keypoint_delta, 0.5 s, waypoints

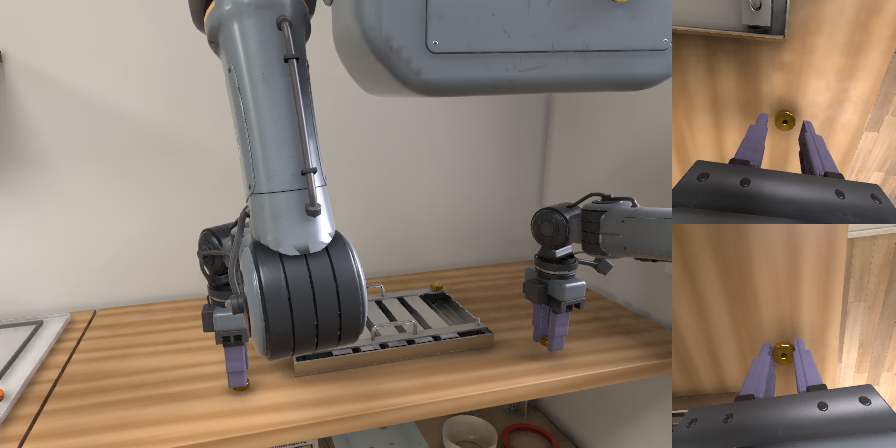R 365 429 783, 0 100 0, 31 0 -95, 26. L -169 426 699, 0 100 0, 13 0 -99, 40. Base. Camera 458, -1 26 97, 100 3 0

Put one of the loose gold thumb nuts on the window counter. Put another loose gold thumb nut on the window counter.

R500500500503500490496500510 L500519500499501496498500505 B500500500
